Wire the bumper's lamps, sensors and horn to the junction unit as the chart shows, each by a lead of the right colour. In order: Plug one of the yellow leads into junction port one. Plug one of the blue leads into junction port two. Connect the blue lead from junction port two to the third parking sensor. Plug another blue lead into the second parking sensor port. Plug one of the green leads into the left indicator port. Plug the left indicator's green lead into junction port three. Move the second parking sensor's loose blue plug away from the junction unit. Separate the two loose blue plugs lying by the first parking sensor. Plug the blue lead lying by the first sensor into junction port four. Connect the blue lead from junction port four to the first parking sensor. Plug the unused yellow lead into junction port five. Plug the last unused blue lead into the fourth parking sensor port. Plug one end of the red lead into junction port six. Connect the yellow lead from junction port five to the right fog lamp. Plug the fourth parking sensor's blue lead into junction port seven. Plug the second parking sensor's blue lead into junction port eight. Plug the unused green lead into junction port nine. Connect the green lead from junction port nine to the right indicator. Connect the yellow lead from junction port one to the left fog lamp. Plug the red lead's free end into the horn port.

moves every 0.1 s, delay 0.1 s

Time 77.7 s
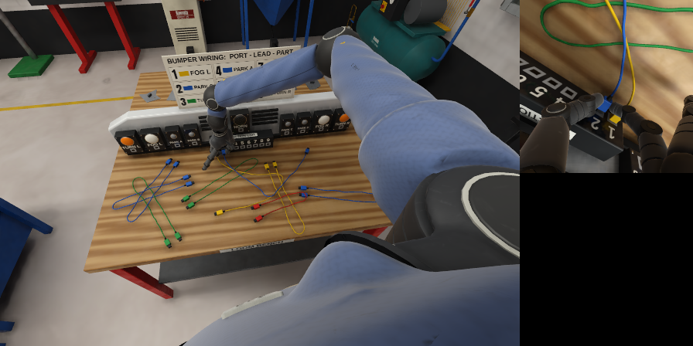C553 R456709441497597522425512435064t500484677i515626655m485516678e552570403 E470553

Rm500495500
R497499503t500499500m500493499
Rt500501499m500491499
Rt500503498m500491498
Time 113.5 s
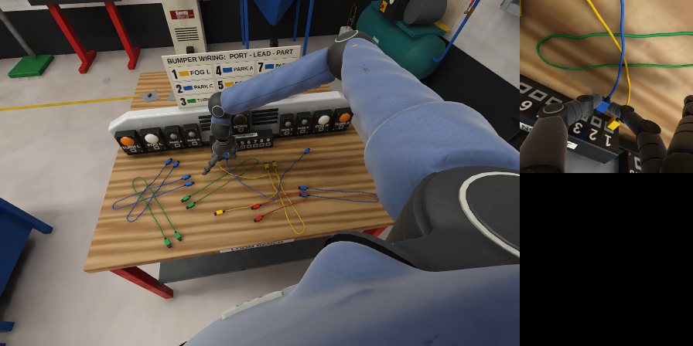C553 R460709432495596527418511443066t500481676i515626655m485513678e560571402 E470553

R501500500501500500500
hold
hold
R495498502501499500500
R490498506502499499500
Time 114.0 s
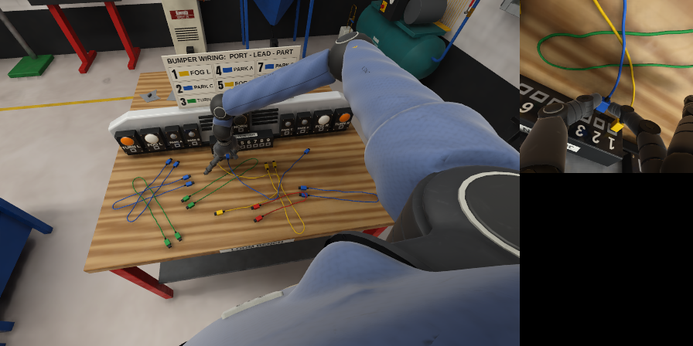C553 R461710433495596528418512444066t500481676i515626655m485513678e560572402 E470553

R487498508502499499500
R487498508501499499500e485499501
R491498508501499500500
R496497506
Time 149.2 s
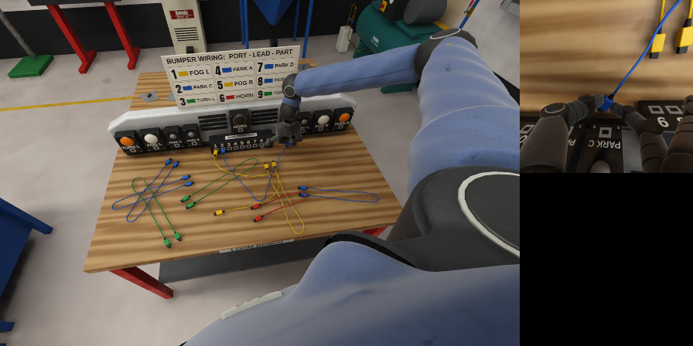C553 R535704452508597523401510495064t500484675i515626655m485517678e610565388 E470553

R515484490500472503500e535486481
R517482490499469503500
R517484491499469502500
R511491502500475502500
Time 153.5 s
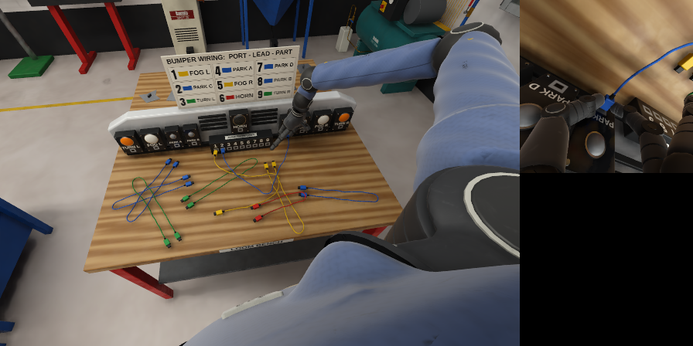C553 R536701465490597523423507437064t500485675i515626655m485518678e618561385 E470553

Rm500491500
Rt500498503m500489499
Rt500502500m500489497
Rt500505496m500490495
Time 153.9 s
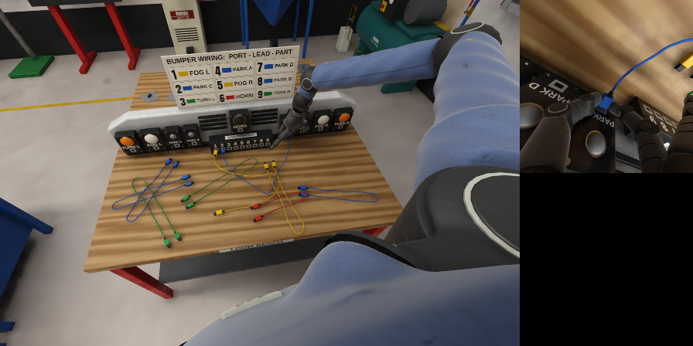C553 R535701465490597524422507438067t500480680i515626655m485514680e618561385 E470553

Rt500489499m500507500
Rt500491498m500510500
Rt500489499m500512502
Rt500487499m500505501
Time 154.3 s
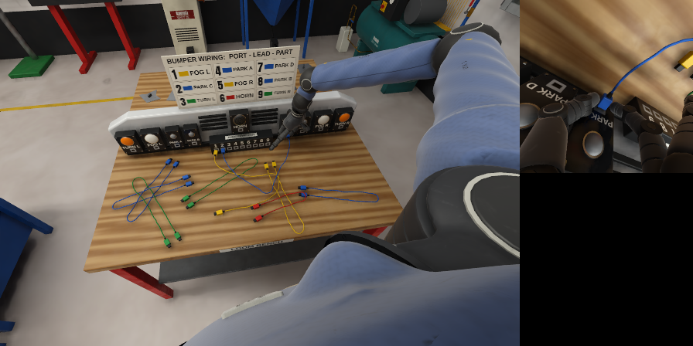C553 R535702465490596524422508438074t500476678i515626655m485520680e618561385 E470553

Rt500483501m500498501
Rt500478502m500495500
Rt500479503
Rt500484504
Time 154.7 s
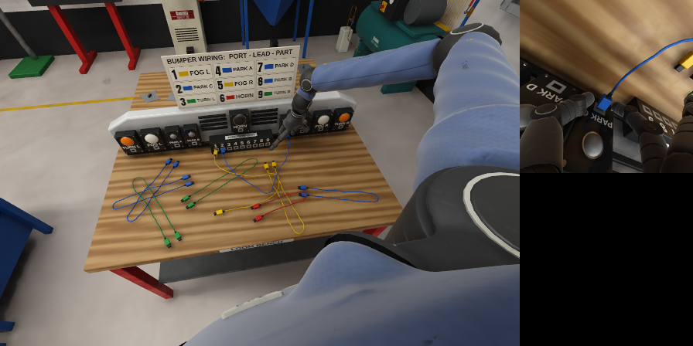C553 R535702464490596525422508438084t500467678i515626655m485520681e618561385 E470553

Rt500489504
Rt500493504m500499500
Rt500496503
Rt500498502
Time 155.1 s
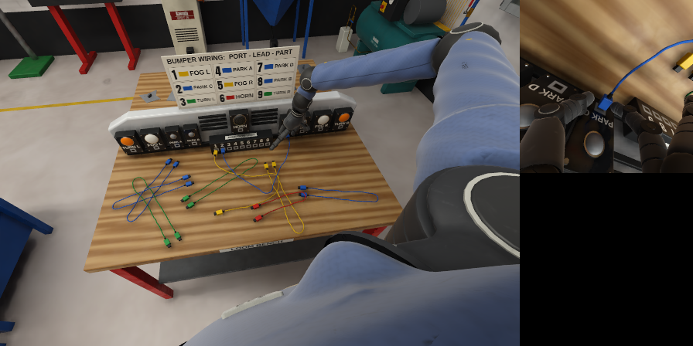C552 R536701465490597523422507438082t500468681i515626655m485519680e617561386 E470553

Rt500498500
R499498501t500498498
R499495497t500495497
R500493492500498500500t500492497
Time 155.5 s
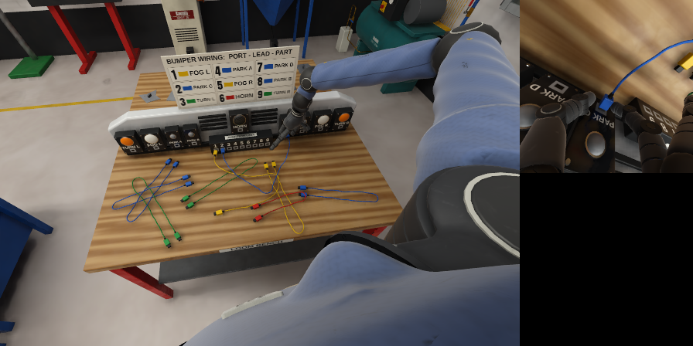C553 R536701465490597523422507438080t500469680i515626655m485519681e617561385 E470553

R502495487500496499500t500494497
R502500485500494497500t500499499
R502504488500493495500t500506500m500501499
R500505492500492495500t500509500m500502498
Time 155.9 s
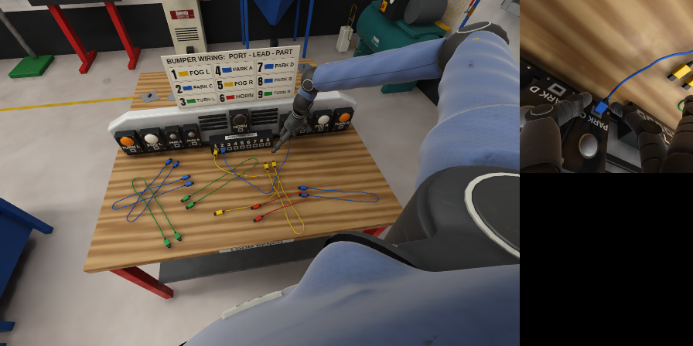C553 R537701460492597523426510433086t500464677i515626655m485518680e620560383 E470553

R500505494500492495500t500508500
R500504494500493495500t500505499
Rt500503499
R500499498
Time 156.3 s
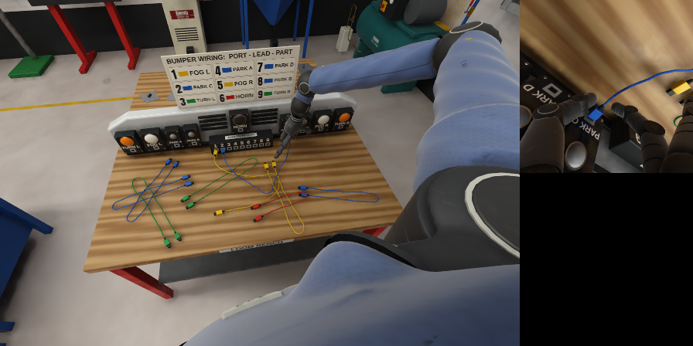C553 R537703458496597523435515426078t500473677i515626655m485520679e617561385 E470553

R501498499501500500500
hold
hold
Rt500511501m500490500
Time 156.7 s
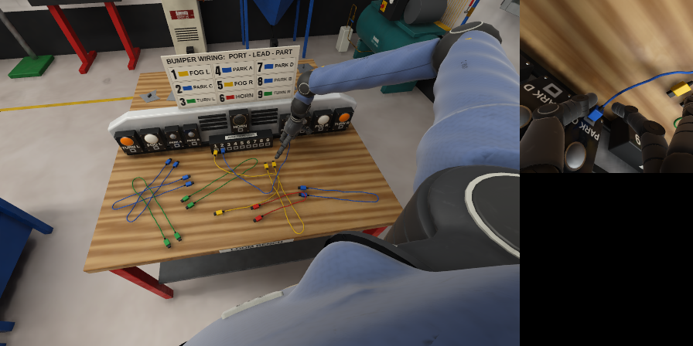C553 R537703458496597523435515426077t500474677i515626655m485520679e617561385 E470553

hold
Rt500512500
Rt500507499
hold
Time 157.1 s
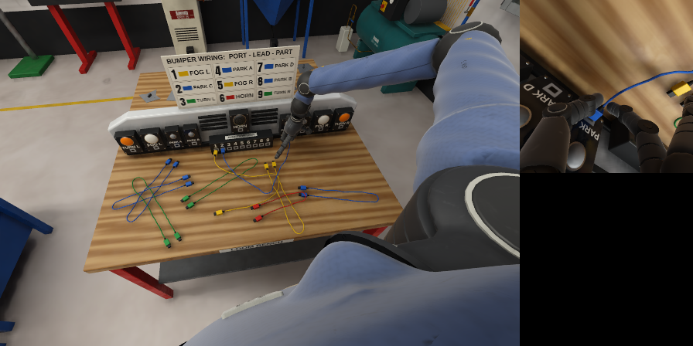C553 R537703458496597523435515426061t500485677i515626655m485511679e617561385 E470553

hold
R499498498
hold
hold
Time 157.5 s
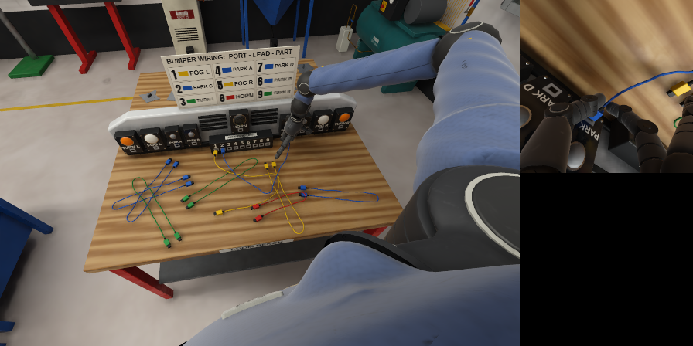C553 R537703458496597523435515426058t500488677i515626655m485510679e617561385 E470553

hold
R499498500
R498498502
R498497502
R497497503
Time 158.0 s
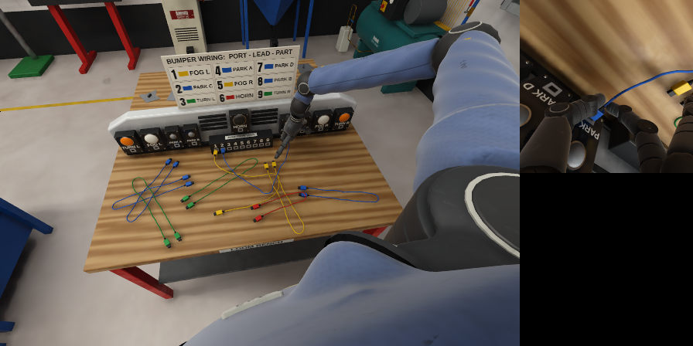C553 R537703459496597523435515426058t500488677i515626655m485510679e617561385 E470553

R497496507e491499505
R497497511m500500499
R496496510t500498501
R496498506500499500500t500494503m500497497
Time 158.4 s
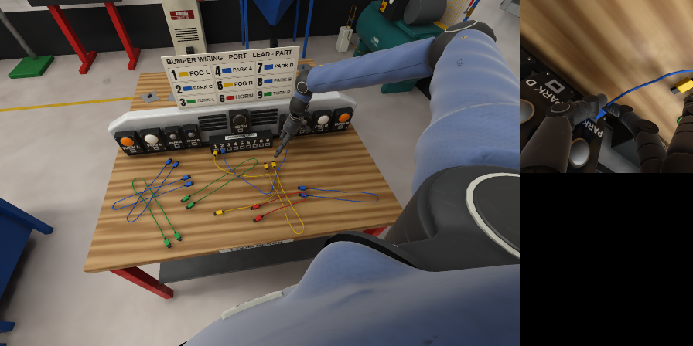C553 R536704461496597523435515426056t500491675i515626655m485512679e615561387 E470553

Rt500491504m500495497
Rt500488505m500493497
R497497502t500485505m500491497
R498496495t500484505m500490498
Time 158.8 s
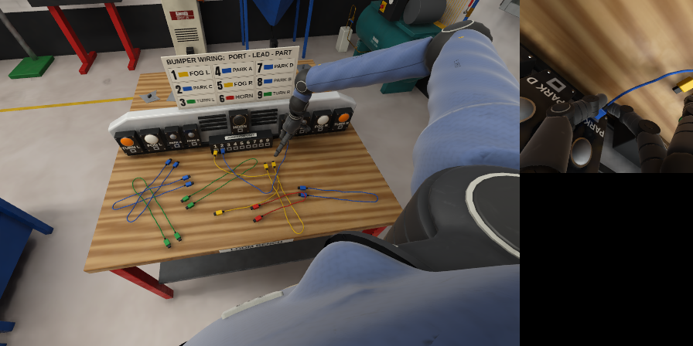C553 R536704462496597522435515425056t500490676i515626655m485512678e614561387 E470553

R499494489t500484505
R498485487500501500500t500489503m500494500
R493476485500503500500t500504498m500499501
R477480483500508501500t500511497m500505502
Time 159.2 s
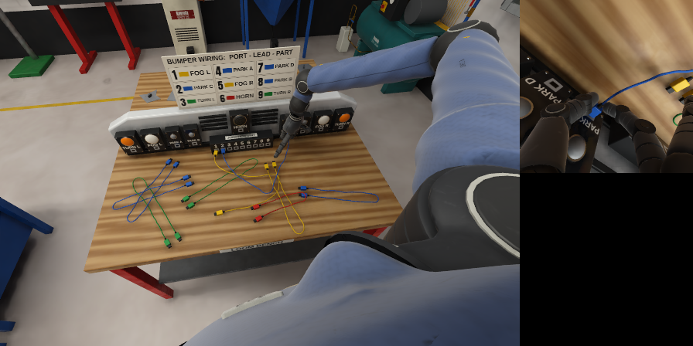C553 R536701458496597523435515426068t500474681i515626655m485504676e617560385 E470553

R460492480500514501500t500512496m500506501e473501515
R448502478500517500500m500505501
R445504479500518500500t500504498m500503500
R446504479499518500500m500502500
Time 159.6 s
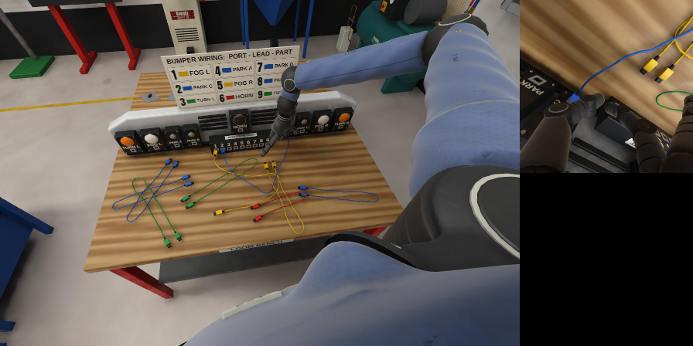C553 R521697451499597524422514439059t500486677i515626655m485509678e608559390 E470553

R447503478499518501500e451511518
R446502477500518501500
R446503476500518501500
R446504477500518500500
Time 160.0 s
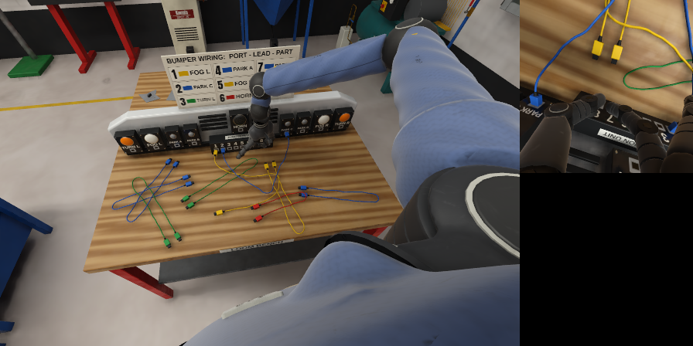C553 R499699442504597523409513462058t500487676i515626655m485510678e589563397 E470553

R446503479501518500500e444514510
R446503478500518500500e442512508
R446503478500518501500e442513505
R446504477501518501500e439508503
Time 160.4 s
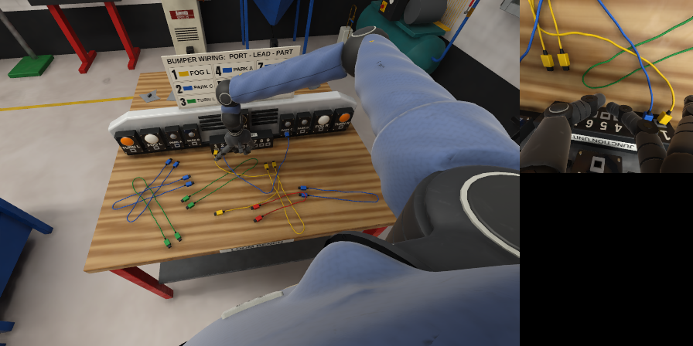C553 R477701433510597521402512487058t500487676i515626655m485511678e565569402 E470553

R446503478501518500500e433498502
R446503478501518500500e429490500
R446503478501518501500e428490496
R446502478500517501500e434494492
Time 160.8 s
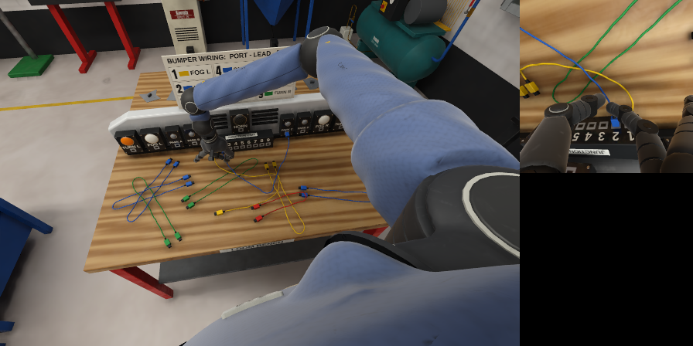C553 R454703424514597519402512515058t500487676i515626655m485511678e537569402 E470553

R446502478500518501500e439506488
R447503477501518500500e438507484
R448504478501518500500e438504481
R449503479501517500500e441508478
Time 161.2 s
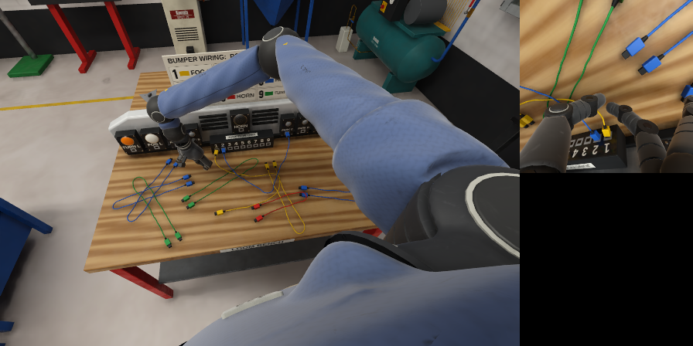C553 R432705415518597515409511540058t500487676i515626655m485511678e510568398 E470553

R452503480501516500500e447508477
R462502483501512501500e454502480
R473501488501508501500e469501485
R487499494501504501500
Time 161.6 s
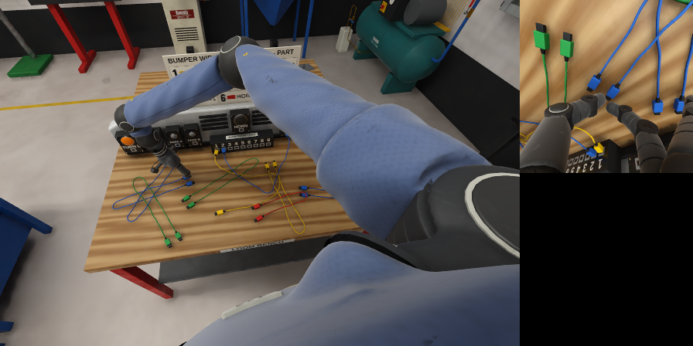C553 R412707407522597512421510560058t500487676i515626655m485511678e488570389 E470553

hold
R501498500500500500500
R500498499
hold
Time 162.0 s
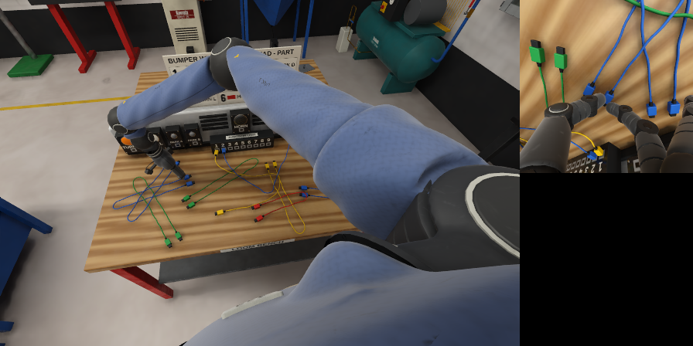C553 R409707406521597511423510563058t500487676i515626655m485511678e485570387 E470553

hold
hold
Rt500489500m500508499
hold
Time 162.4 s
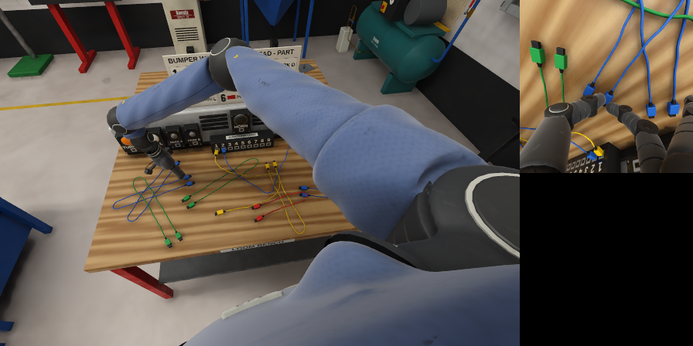C553 R409707406522597511423510563058t500487676i515626655m485511678e484570387 E470553

Rt500490500m500509500
Rm500507501
hold
hold
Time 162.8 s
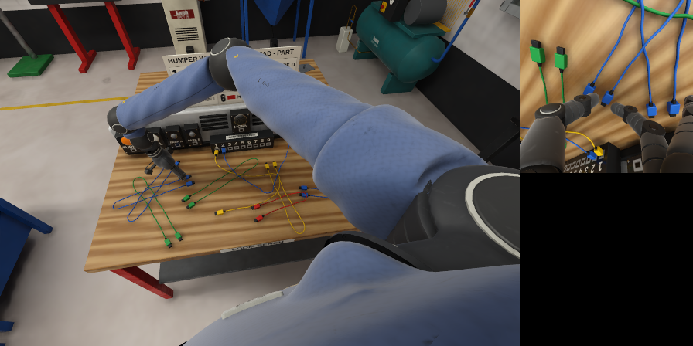C553 R409707406522597511423510563074t500476676i515626655m485520678e484570387 E470553

hold
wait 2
R494506499
R488513500
R490516500500499500500
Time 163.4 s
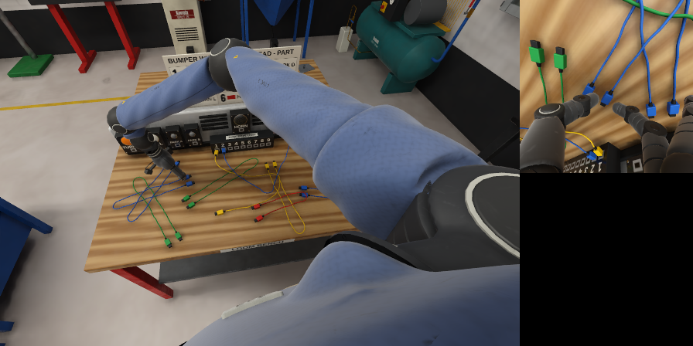C553 R408708406521597511423510563075t500476676i515626655m485522678e483570387 E470553

R497513500
R506508502
R511503504
R512500504
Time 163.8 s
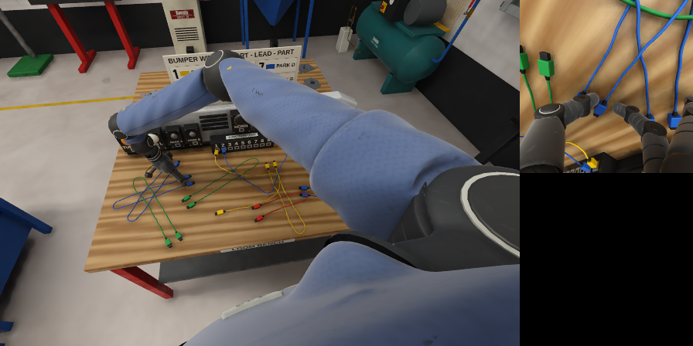C553 R407714407522597511423510563075t500476676i515626655m485522678e481575384 E470553

R509500502
R504500501
R501499500
Rm500502500
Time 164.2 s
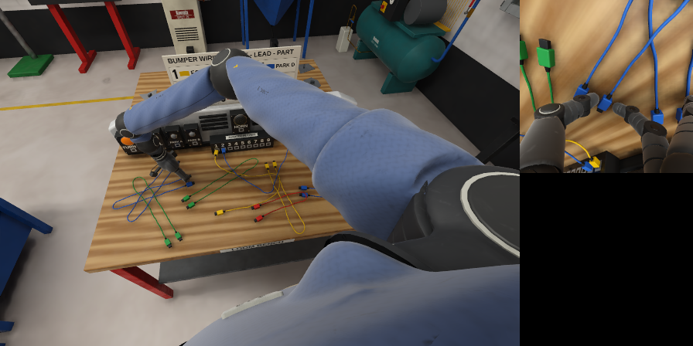C553 R410715408521597511423510562075t500476676i515626655m485522678e484575386 E470553

hold
Rm500503500
Rm500503501
Rm500503501
R501499499m500502501
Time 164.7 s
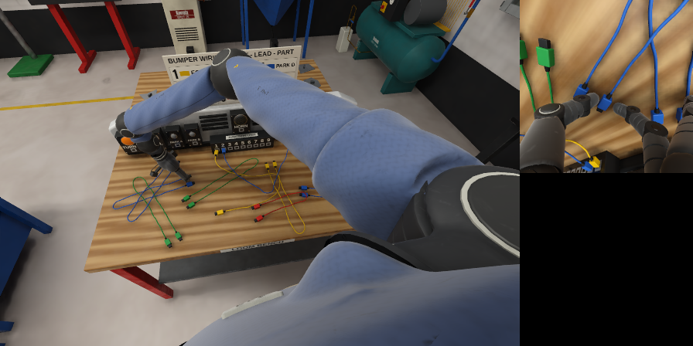C553 R410715408521597511423510563076t500476676i515626655m485523678e484575386 E470553

Rm500501501
Rm500500501
Rm500499501
Rm500498501
Rt500508500m500491500
Rm500492501
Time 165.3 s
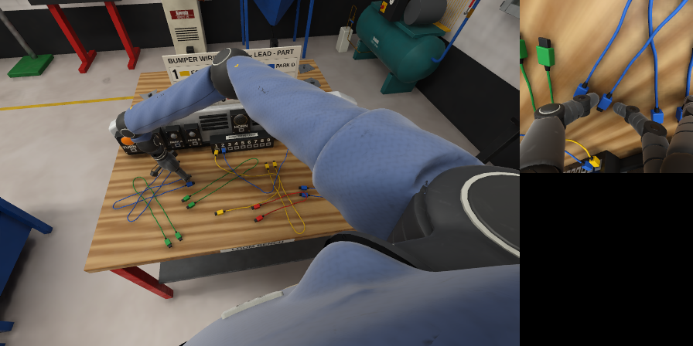C553 R410715409521597512423509563076t500476676i515626655m485522679e485575386 E470553

Rm500492500
Rt500503500m500490499
Rt500505500m500489498
Rt500507499m500488496
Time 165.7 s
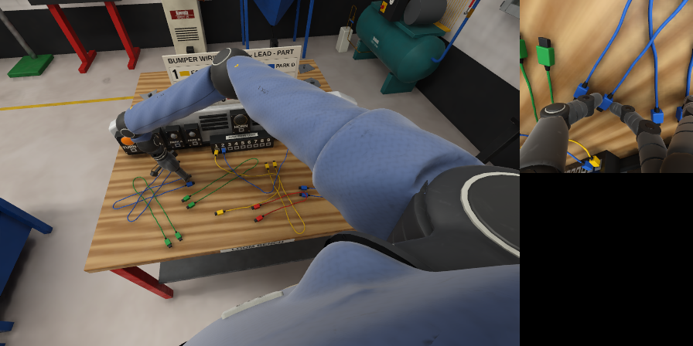C553 R410715409521597512423509563066t500482677i515626655m485515680e485575386 E470553

Rt500509498m500490495
Rt500511497m500494496
Rt500511496m500496497
Rt500511495m500496497
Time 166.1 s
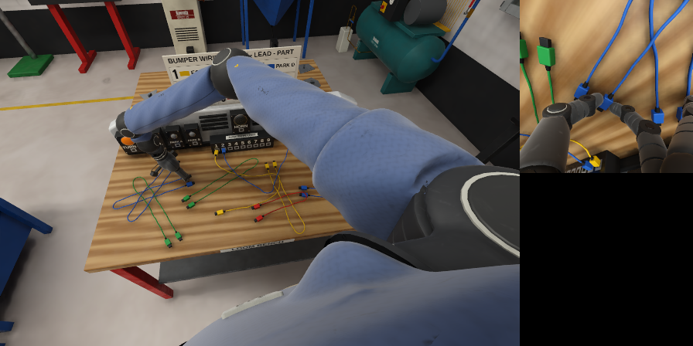C553 R410715409521597511423510562064t500484677i515626655m485517679e484575387 E470553

Rt500509494m500494496
Rt500507495m500491496
hold
R500494498
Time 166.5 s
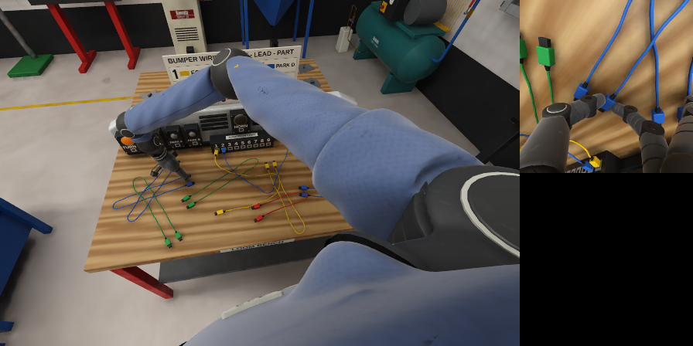C553 R410715409521597511423510563063t500487675i515626655m485519678e485575386 E470553

R500485498
R499477499e499486502
R499474498
R499478498
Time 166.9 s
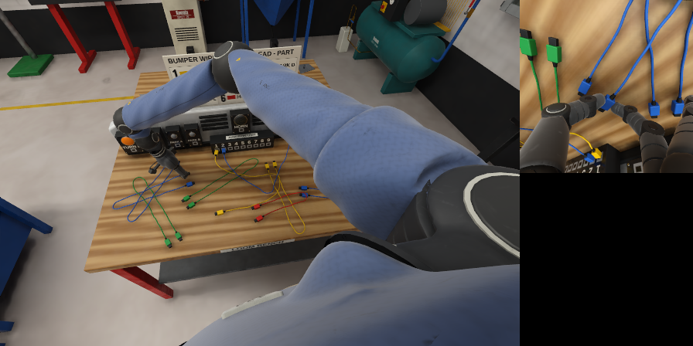C553 R410709409521597512423509563063t500487674i515626655m485519678e486572387 E470553

hold
hold
hold
hold
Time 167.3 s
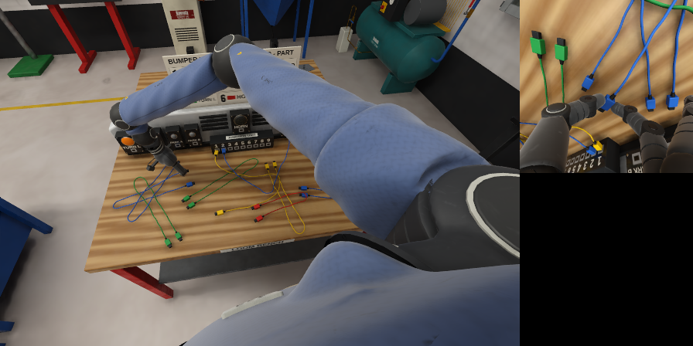C553 R410706409521597511423510562063t500487674i515626655m485519678e486568389 E470553

R504496501501494500500
R508494505501486501500
R512492509501478501500
R515492512501472501500e523482512
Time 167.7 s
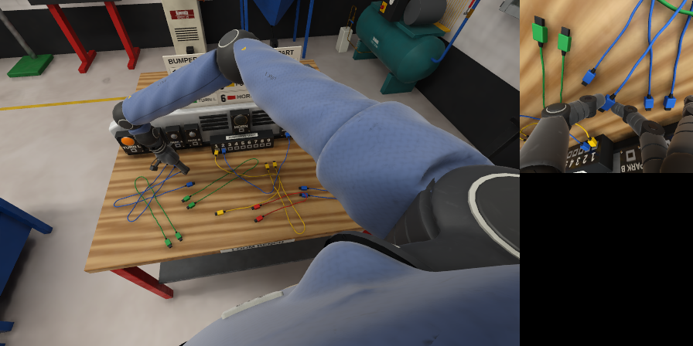C553 R413704411519597515415509551063t500487674i515626655m485519678e489566390 E470553

R516491514501469502500e525477513
R517490515501468502500e532478514
R517490515501468502500e533479513
R517491513501468502500e543490514
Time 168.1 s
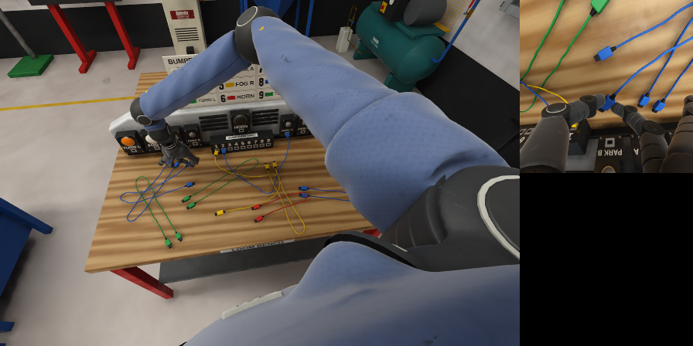C553 R419701417508597523401506508063t500487674i515626655m485519678e500556396 E470553

R517489515501467502500e549495514
R519492515500468502500
R517491516499469502500
R514492517499471502500
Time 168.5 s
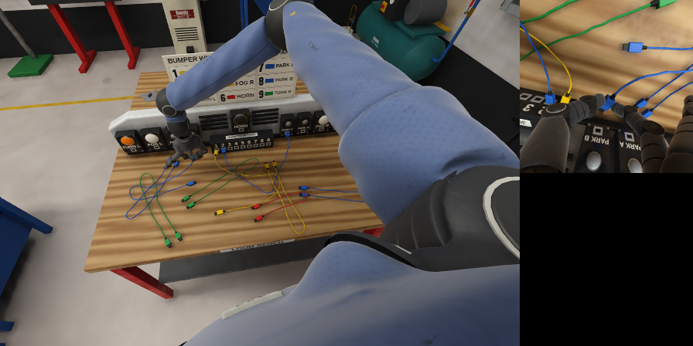C553 R426697424494597524408504461063t500487674i515626655m485519678e518551401 E470553

R510499520500478502500
R505506524500486502500
R499511523500493501500e509524500
R497511521
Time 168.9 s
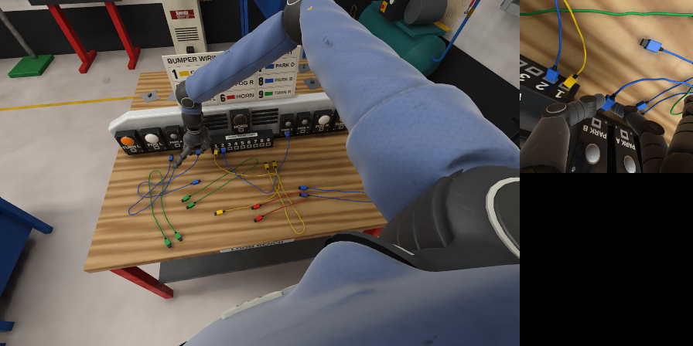C553 R429699434486597520423502436063t500487674i515626655m485519678e528549403 E470553

R499507512
R499501503
hold
hold
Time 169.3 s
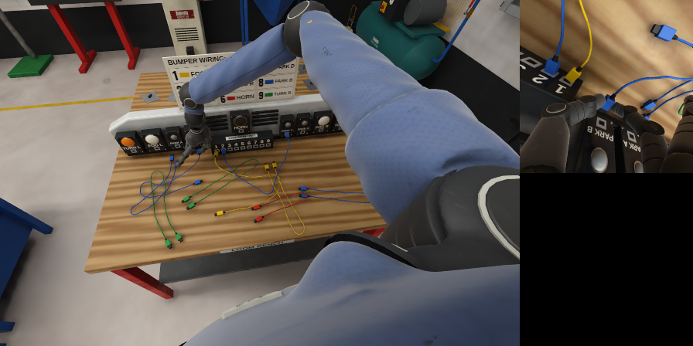C553 R428703438485597520423502436063t500487674i515626655m485519678e530556403 E470553

hold
hold
R499499499
hold
R499499498
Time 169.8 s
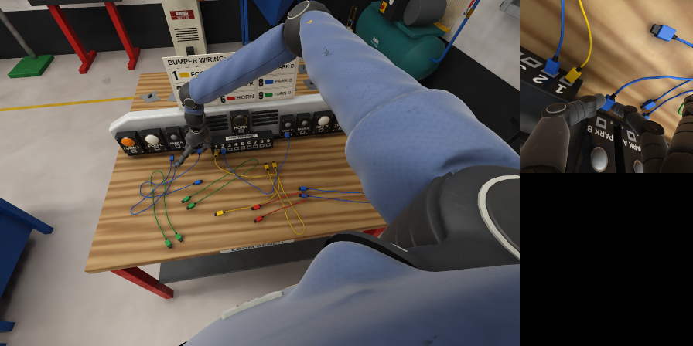C553 R428703438485597520423502436063t500487674i515626655m485519678e530556403 E470553

hold
hold
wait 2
R500496499
hold
